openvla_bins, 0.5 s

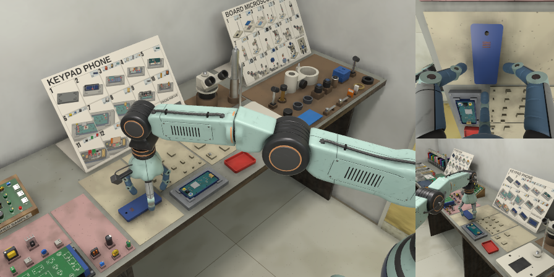R -160 152 1137, 0 78 63, -23 -61 76, 74, tips 0 -45 147, 39 23 147, -39 23 147. Camera 866, 0 -78 -63

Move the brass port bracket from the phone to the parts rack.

139 116 122 128 128 128 135 128 128 128 128 128 128 128 128 128
